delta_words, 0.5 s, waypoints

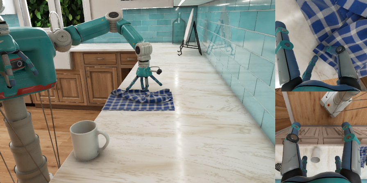R -402 168 601, 0 100 0, 81 0 58, 126, tips 0 -73 123, 72 0 123, 0 72 123, -72 0 123. L 24 381 1028, 0 100 1, 29 1 -96, 28, tips 0 21 123, 97 0 108, 0 -21 123, -95 0 110. Camera 401, -1 36 93, 100 3 0

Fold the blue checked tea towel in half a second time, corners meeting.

R right 0 L down 3 away 1 tipaway 0 close 10t500495500i500500500m500505500r498500498
